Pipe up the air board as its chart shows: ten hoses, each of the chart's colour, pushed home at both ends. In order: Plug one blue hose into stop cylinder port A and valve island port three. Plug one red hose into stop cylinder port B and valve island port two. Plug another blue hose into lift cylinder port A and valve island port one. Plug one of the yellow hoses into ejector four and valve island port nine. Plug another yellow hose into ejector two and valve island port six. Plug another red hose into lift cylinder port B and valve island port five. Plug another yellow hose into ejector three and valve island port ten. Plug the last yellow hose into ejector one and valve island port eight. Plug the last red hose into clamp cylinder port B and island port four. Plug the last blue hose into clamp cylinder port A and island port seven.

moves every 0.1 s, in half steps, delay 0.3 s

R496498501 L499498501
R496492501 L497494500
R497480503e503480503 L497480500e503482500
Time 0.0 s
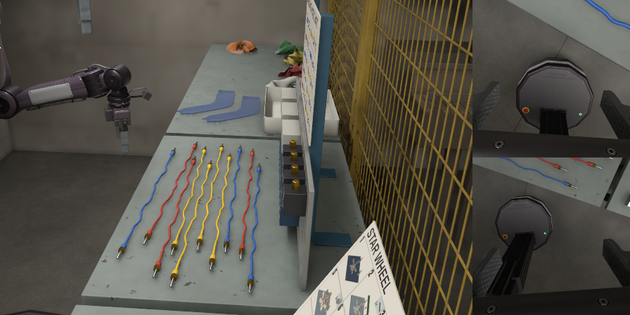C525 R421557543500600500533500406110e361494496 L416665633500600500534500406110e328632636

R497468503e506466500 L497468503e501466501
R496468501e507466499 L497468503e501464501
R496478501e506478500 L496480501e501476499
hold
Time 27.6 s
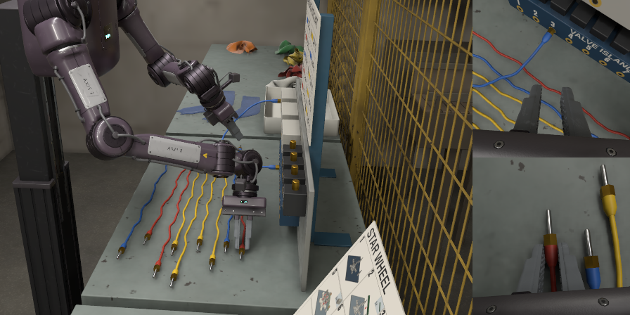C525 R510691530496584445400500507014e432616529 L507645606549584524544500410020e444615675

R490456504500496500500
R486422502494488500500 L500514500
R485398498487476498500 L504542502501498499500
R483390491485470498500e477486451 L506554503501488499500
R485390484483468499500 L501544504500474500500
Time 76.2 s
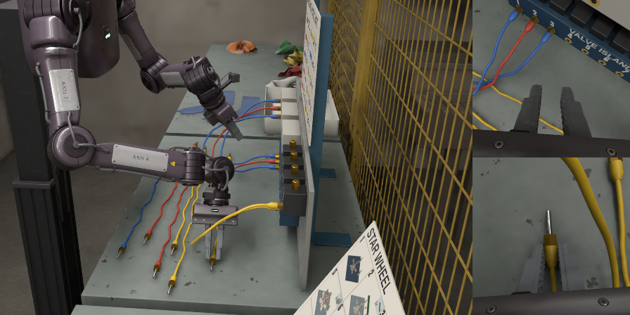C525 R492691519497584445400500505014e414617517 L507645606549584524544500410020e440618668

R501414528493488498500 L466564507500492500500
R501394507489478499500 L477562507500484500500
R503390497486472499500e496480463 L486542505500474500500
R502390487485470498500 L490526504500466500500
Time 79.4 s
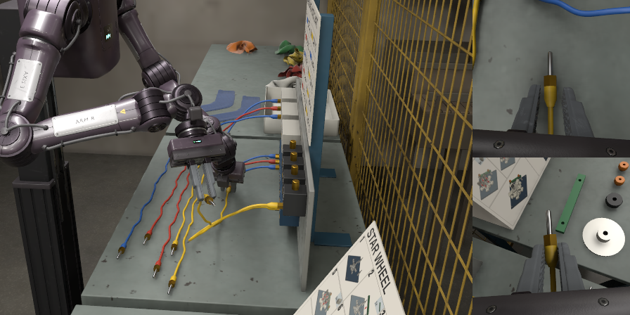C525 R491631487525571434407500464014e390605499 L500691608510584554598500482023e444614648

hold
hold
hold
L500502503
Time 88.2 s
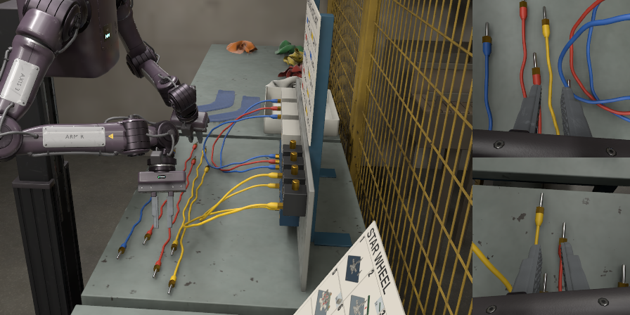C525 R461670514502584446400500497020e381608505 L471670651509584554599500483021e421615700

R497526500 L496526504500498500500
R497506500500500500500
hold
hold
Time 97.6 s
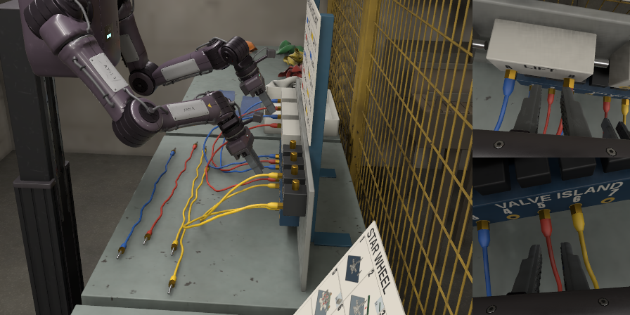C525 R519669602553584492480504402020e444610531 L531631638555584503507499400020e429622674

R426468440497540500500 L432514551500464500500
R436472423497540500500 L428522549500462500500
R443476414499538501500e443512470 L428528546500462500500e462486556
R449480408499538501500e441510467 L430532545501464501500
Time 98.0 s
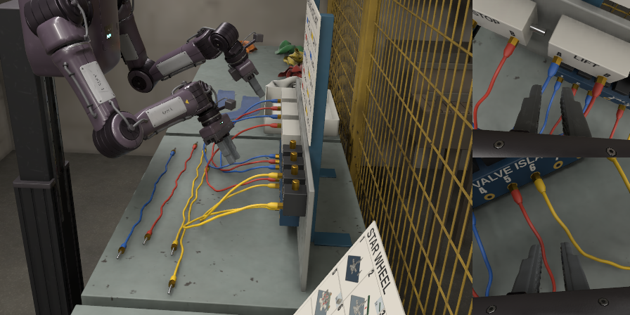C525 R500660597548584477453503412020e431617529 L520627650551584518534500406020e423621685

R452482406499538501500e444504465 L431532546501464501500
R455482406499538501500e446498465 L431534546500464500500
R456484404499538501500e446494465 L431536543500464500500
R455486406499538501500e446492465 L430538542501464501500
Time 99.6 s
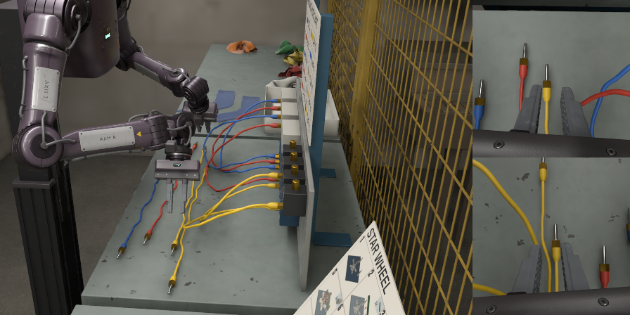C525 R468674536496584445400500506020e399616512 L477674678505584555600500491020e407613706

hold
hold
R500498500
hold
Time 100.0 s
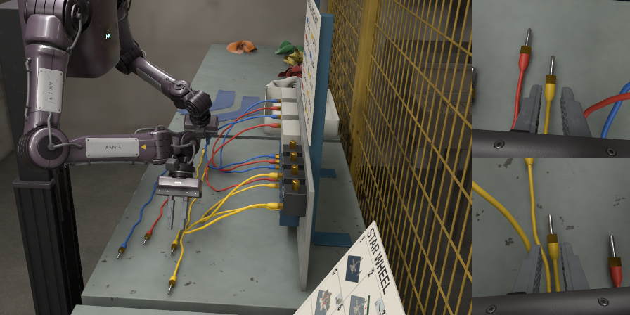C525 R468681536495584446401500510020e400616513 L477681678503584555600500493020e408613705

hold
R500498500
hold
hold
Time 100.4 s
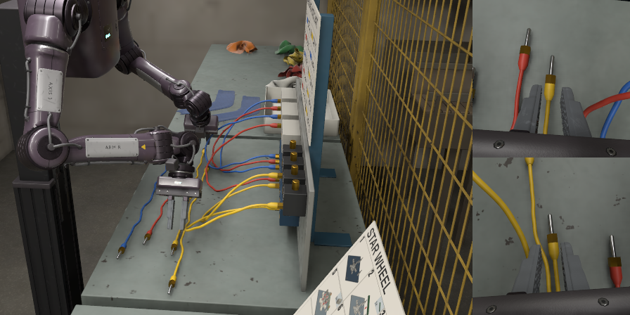C525 R468681536495584446401500510020e400616513 L477680678504584555600500493020e408613705

R499498501
hold
R497502500 L499506501
R493518495500496500500 L497534508
R489534494500494500500 L494558514500502500500
R492538494500496500500 L497550511
R495532494 L498528507499502499500
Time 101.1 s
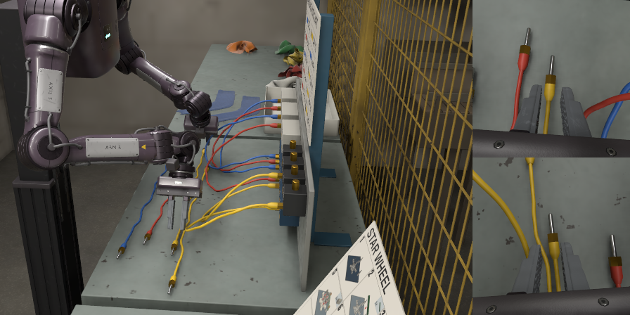C525 R468682536495584446400500509020e400616512 L477684679503584555600500493020e408613705

R489518494
R483506496 L497502500
R487508498
R494514500
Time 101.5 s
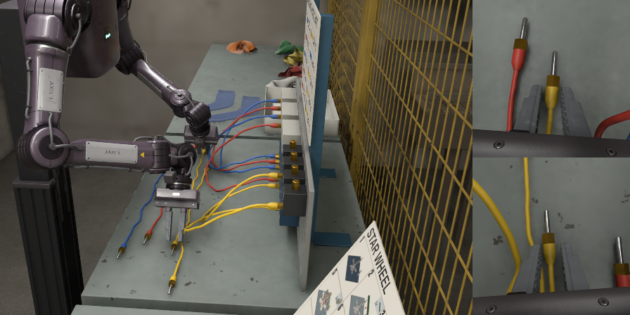C525 R466689534496584446400500507020e400615512 L476691680505584554600500492020e409613705

R497510500
R499504501
hold
hold
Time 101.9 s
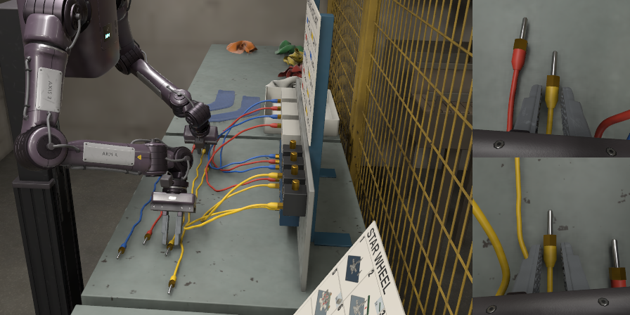C525 R465691534496584446400500507020e399615511 L476691680505584554600500492020e409613705

R499504501500500500480 L497502500500500500480
hold
hold
hold
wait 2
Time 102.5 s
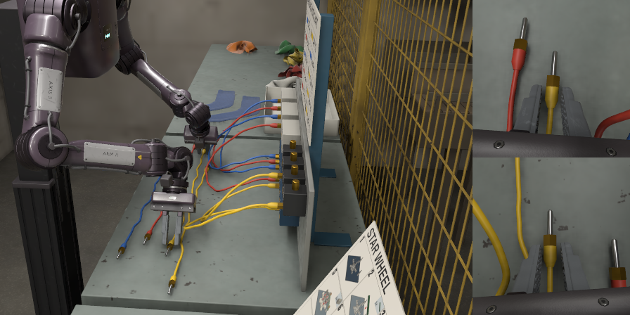C525 R465691534496583445400500507020e400615511 L476691680505584554600500492020e409613705

R499490501 L500484500
R500464506 L500452497497504500500
R501434507 L500420494497510497500
R497418508e484498501 L499402493495518494500
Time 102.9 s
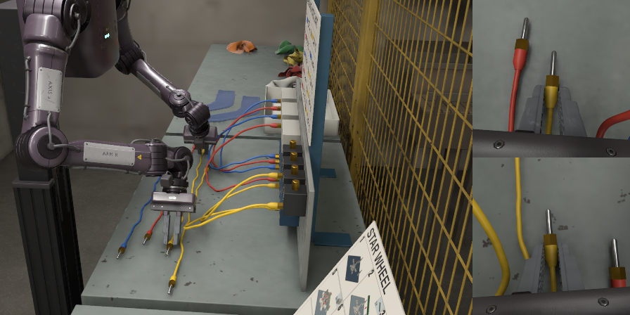C525 R464691534496584445400500507014e399615511 L476691680505584554600500492014e409613705

R497418508500494500500 L499392490493526493500
R498434507500484500500 L501392489493528493500e464482519
R503448503499474501500 L503392489493526495500e460490507
R506454503499470501500 L505392487493526495500e462496497
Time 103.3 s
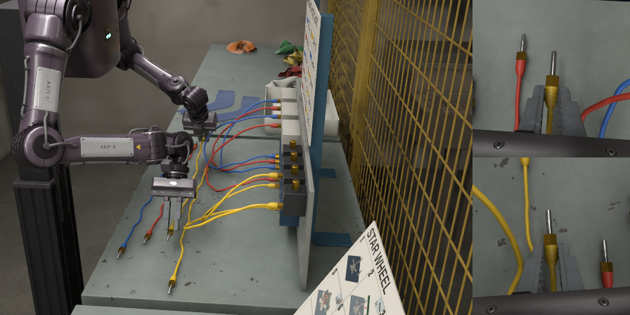C525 R465676536497584446400500506014e396614510 L477673679513586550598496481014e402608712

R510458502500470500500 L512410465493528493500e485506489
R516460499500468500500 L520438430493528493500
R523464495500468500500 L531464407493528493500
R531470493500468500500 L536486394492528494500
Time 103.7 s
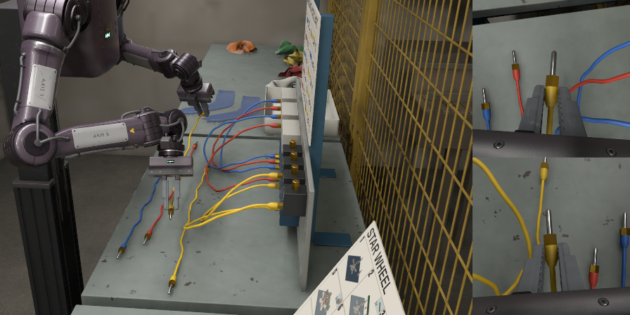C525 R466665537507584446401500486014e395611506 L478649675527587540592490461014e395607711

R536474489500468500500 L536500391490528492500
R536476489500468500500 L534506391490528492500
R534478490500470500500 L531510391490528492500
R537478490500470497500 L532514390489528494500
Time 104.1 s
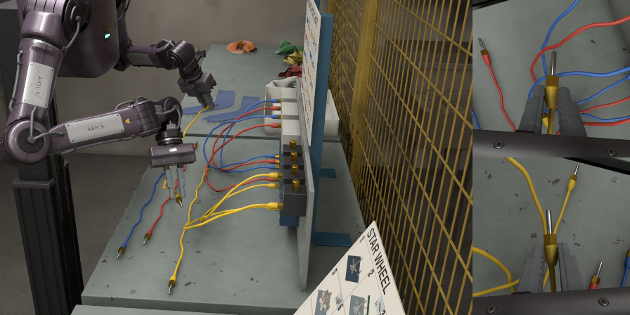C525 R472657536520584450408500462014e394609503 L485643654539587529581483443014e408613705

R537480490500468497500 L534516391489528494500
R539482489500468500500 L532518390490528492500
R540484491500468500500 L531518391490528492500
R540484491500468500500 L532518393489528494500
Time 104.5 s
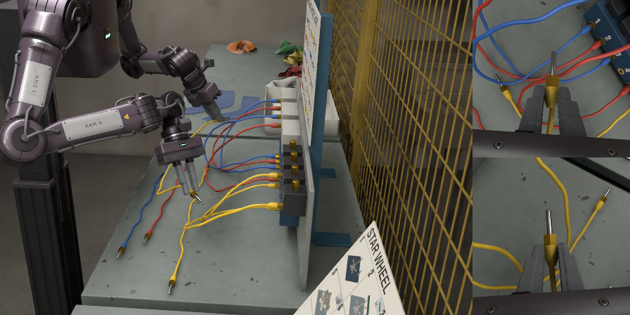C525 R481652533532584456419500441014e392608502 L493645630548586514566475429014e422617696

R537484490500468500500 L532520393489528494500
R537484490500468500500 L529520392490528492500
R539484492499470499500 L529520392490528492500
R539484492499470499500 L529522392489530494500e548490446
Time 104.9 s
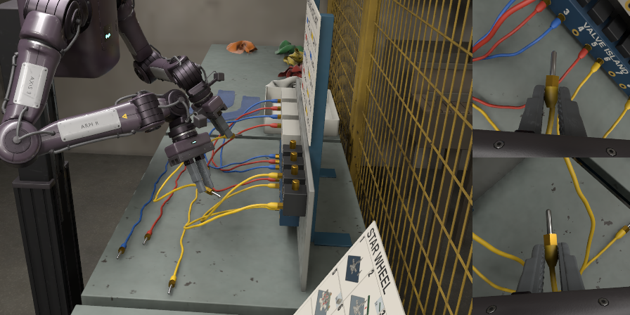C525 R490649531542584466437500423014e388613510 L501649606554584498548467419014e434617687

R539484489500468500500 L531524394489530494500
R537484490500468500500 L529526395489528494500
R539484492500470500500 L528534399489528494500
R539484492500470500500 L526546409490528492500
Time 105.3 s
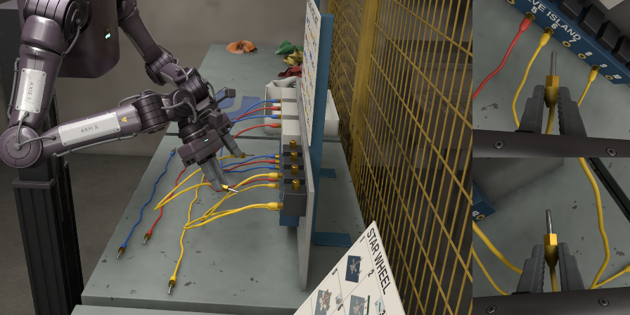C525 R499646528549584476457499410014e389621526 L509654582556580481527460413014e446614675

R537490493500470500500e576510569 L522560423492528494500
R538494495499470499500 L519572437492526494500
R537500496500478500500 L514568453492520494500e511488452
R534510499 L509554468494510497500
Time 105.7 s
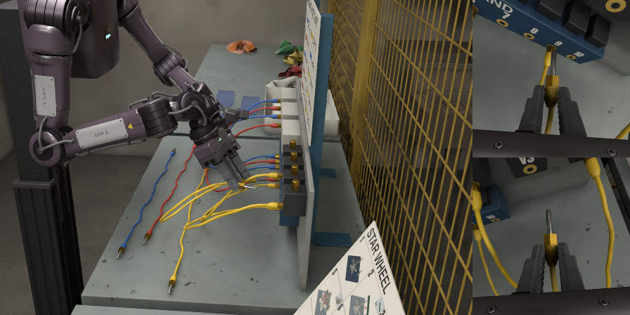C525 R508643526553584490481500402014e402626546 L515663561555576464506454412014e452611663

R523512501 L505534482
R507504502499500499500
R497498503 L496502501
hold
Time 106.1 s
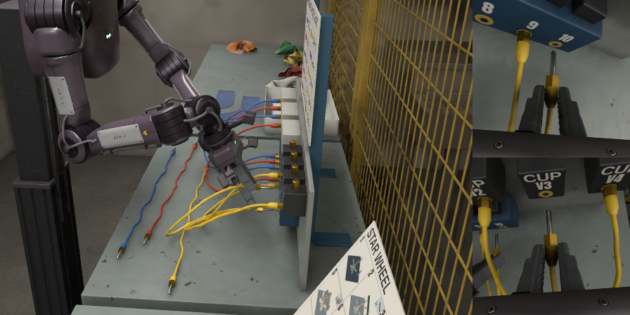C525 R517645525554584496493500400014e410625545 L519677551552573455494450413014e453609653

L497498503
L499498501
hold
hold
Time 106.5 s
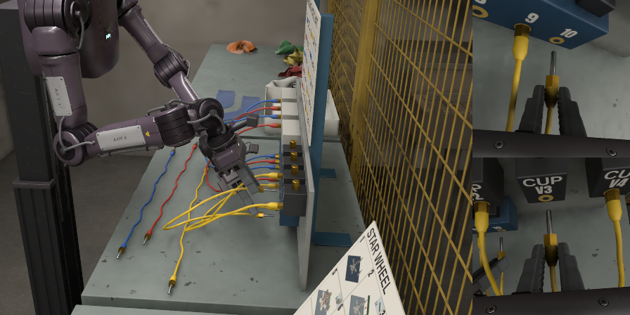C525 R517645525554584496493500400014e409625543 L519678551552573455494450414014e453609653

hold
R508496503 L507496502
R517496504 L516496499
R520496501 L520496498
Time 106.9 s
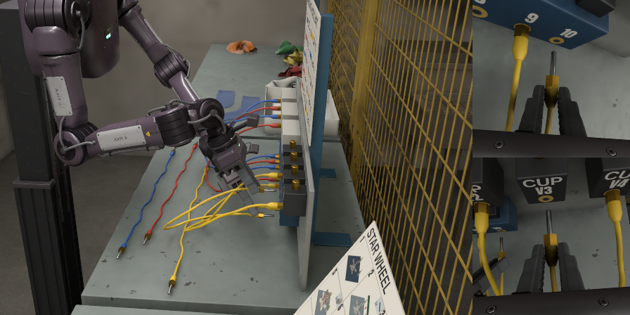C525 R518645525554584496493500400014e409625544 L519678550552573455495450414014e453609653

R518498499 L521496500
R513498502 L528494501
R507498502 L535492503
R504496502 L544490504
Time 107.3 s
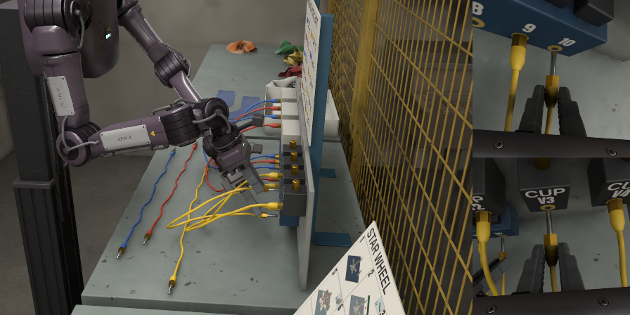C525 R522645525554584496494500400014e413625542 L523678550552573455495450414014e454608650

R510496502 L548492502
R521496500 L545490502
R531494499
R541494498 L520490504
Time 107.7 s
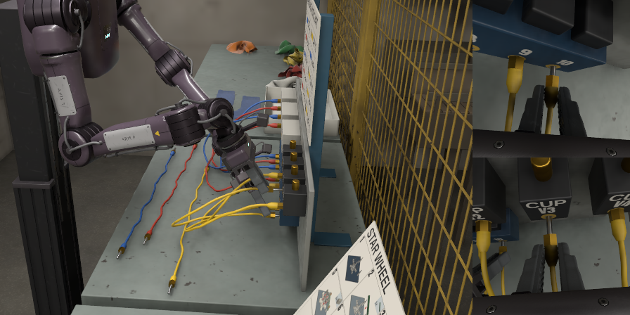C525 R523645525554584496493500400014e414624540 L528678550549574455494451413014e456605645

R544494498 L514490504
R538494498 L515490502
R521492500 L517490504
R516492499 L514490504
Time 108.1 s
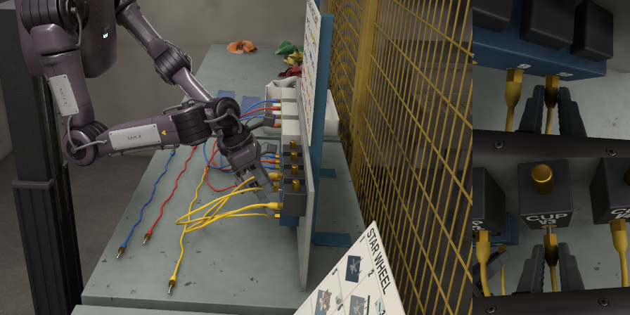C525 R528645524553585496494500400014e419623538 L530678549550574455494451413014e456604644

R508492500 L508490503
R508492500
L508490506
hold
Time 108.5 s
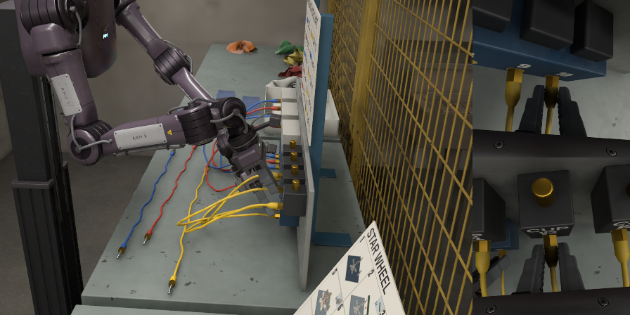C525 R529645524552585497494500400014e420623539 L530678549550574455494451413014e456605645

R510492502
R510492502500500494510 L510490505499498496510
R510492502500500494506 L510490505499498496506
hold
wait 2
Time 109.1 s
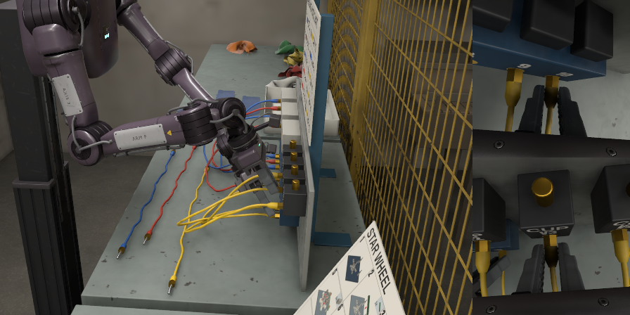C525 R529645524552585497494500400014e420623539 L530678550550574455494451413014e456605645

hold
R491492502 L488494505
R480470502499502499500 L465482512503498500500e501508531
R469446504500508500500 L441470527506494500500e496518552
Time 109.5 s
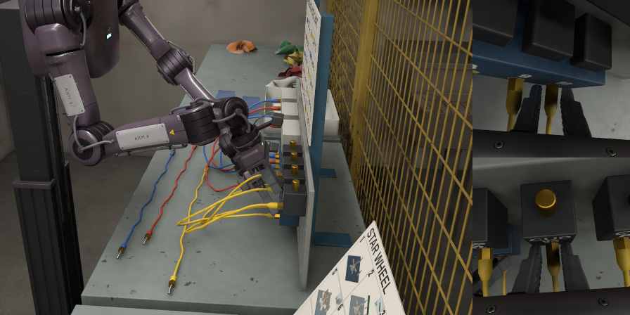C525 R531645525554584497494500400020e420623538 L532677550552573455495450414020e456605646

R463434504500520500500 L426460543513486502500e487522555
R460438501500532500500 L418454556521478505500e484520542
R448462488500536500500 L418448561527474506500
R436490474500538500500 L426446567527474506500
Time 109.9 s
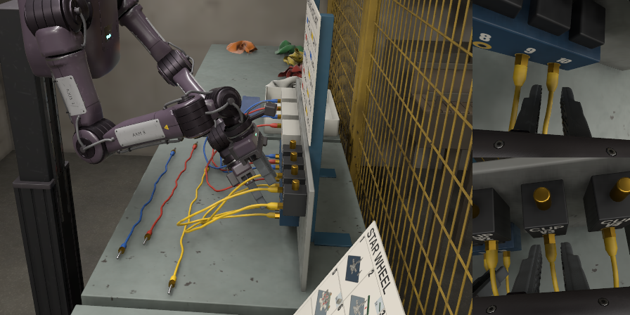C525 R525635524554584492486500401020e420624547 L520671555553575461500455411020e455609657

R431508466500538500500 L440446579527474506500
R432516464499536501500 L456448591528472504500
R436520469499536501500 L482452603528472504500
R436522471500538500500 L506456611527474506500
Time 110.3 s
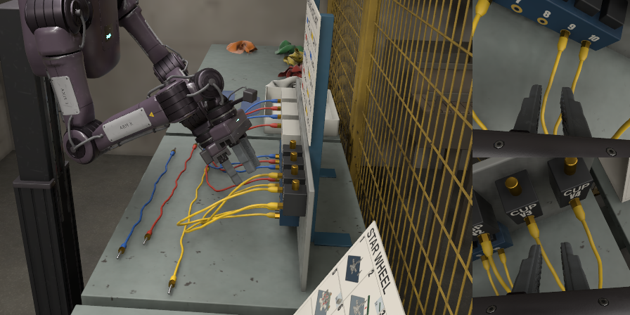C525 R512631519550584477458500409020e410626543 L504659570555583487519473406020e449613664

R436524471500536500500 L519462607527474506500
R436524469500536500500 L522466599524476505500
R436526469500536500500 L517472579515486502500
R435528470500538500500 L514480557508494500500
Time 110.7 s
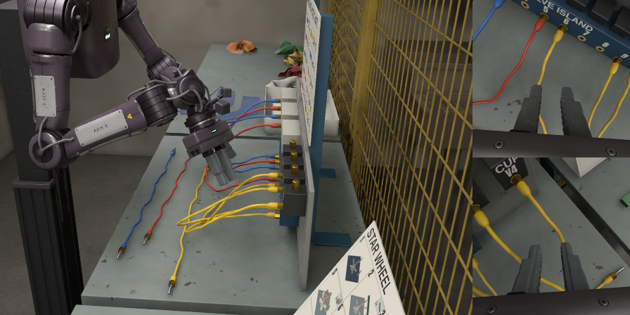C525 R498637512541584464434500425020e394624531 L503650593551585514538493408020e445616669

R435530470500538500500e459476464 L507490531
R438534470500536500500
R440540473500536500500 L500498503
R447546478500538500500
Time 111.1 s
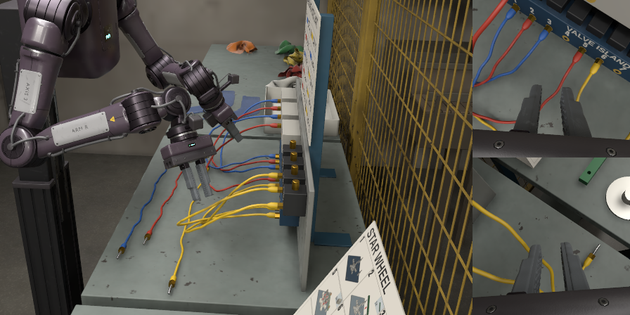C525 R484643505529584454415500447020e383618522 L507645605549584524544500410020e443616673

R464556487499538501500
R478564493499536501500
R489566497500536500500
R493568501500536500500
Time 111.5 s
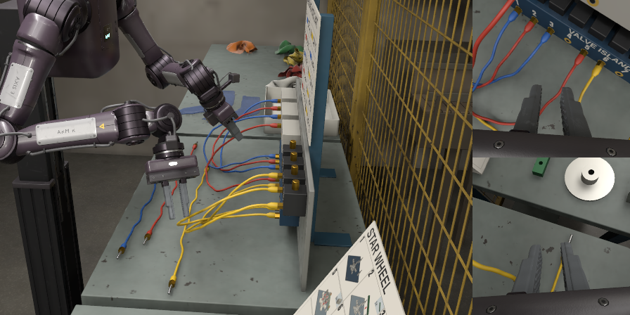C525 R473654499515584448404500473020e378612513 L507645605549584524544500410020e443616673

R493568504500536500500
R493566504501534499500
R494560503501522499500
R496550504500508500500
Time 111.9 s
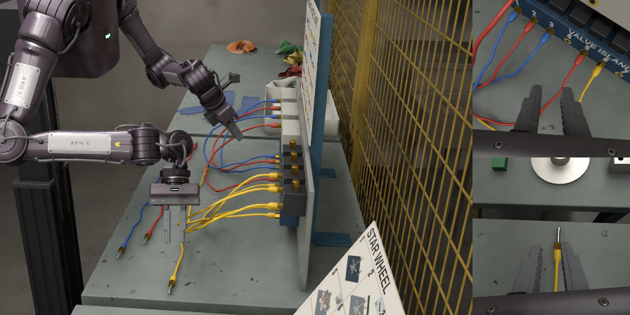C525 R472670499499584445400500501020e385612509 L507645605549584524544500410020e443616673

R497526503
hold
hold
hold
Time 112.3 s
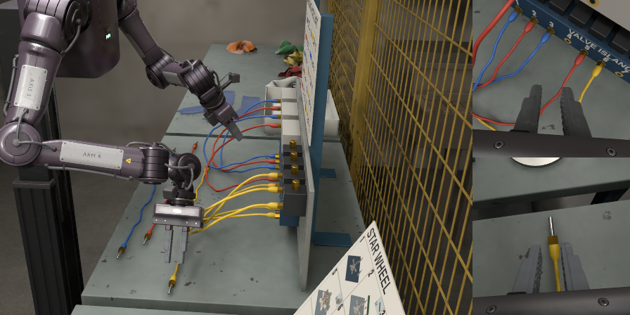C525 R471681499493584446401500512020e389613509 L507645605549584524544500410020e443616673

hold
hold
R500498503
R498498504
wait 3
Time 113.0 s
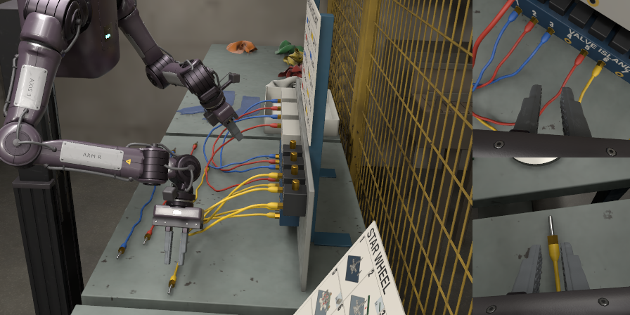C525 R471681499494584446401500511020e389613509 L507645605549584524544500410020e443616673

R500500508493510501500
R501502516484520503500
R501500518480522505500
R501502516481520503500
